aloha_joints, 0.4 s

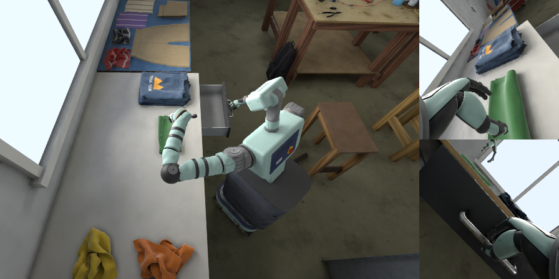R joints 16 33 3 107 94 -68 -28, 511 -231 700, 26 32 -91, 58 70 41, 0, tips 13 36 103, 18 47 104, 5 48 104. L joints 80 93 -50 125 99 -83 79, 524 276 938, -1 0 -100, -100 6 1, 60, tips 13 -3 104, 18 -75 106, 3 -76 105. Torso joints 131. Base. Camera -93 669 1932, 35 -40 -85, -68 -73 6
[1.403, 1.629, -0.871, 2.182, 1.724, -1.450, 1.381, 0.74, 0.013, -0.003, 0.104, 0.018, -0.075, 0.106, 0.003, -0.076, 0.105, 0.271, 0.577, 0.061, 1.868, 1.636, -1.183, -0.497, 0.00, 0.013, 0.036, 0.103, 0.018, 0.047, 0.104, 0.005, 0.048, 0.104, 0.131, 0.000, 0.000, 0.000]

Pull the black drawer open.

[1.402, 1.633, -0.870, 2.186, 1.723, -1.447, 1.382, 0.74, 0.013, -0.003, 0.104, 0.018, -0.075, 0.105, 0.003, -0.076, 0.105, 0.240, 0.599, 0.082, 1.890, 1.671, -1.188, -0.506, 0.00, 0.018, 0.063, 0.086, 0.017, 0.027, 0.094, 0.004, 0.039, 0.099, 0.131, 0.000, 0.000, 0.000]
